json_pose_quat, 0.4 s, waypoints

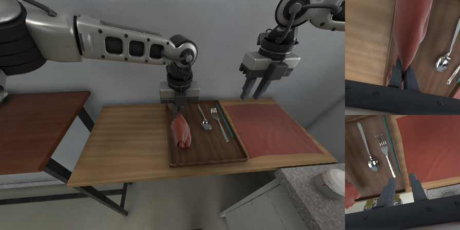R 418 -274 163, 1 -1 -100, -1 -100 1, 30. L 434 -53 81, 0 1 -100, -1 -100 -1, 6. Base. Head -5 45. Camera 121 -7 397, 70 -6 -71, -9 -100 0
{"right": {"position": [0.418, -0.274, 0.163], "rotation": [0.003, 1.000, -0.005, 0.003], "gripper": 0.030}, "left": {"position": [0.434, -0.053, 0.081], "rotation": [0.004, -1.000, 0.007, 0.001], "gripper": 0.006}, "base": [0.000, 0.000, 0.000], "head": [-0.088, 0.785]}

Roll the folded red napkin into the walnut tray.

{"left": {"position": [0.434, -0.053, 0.082]}}
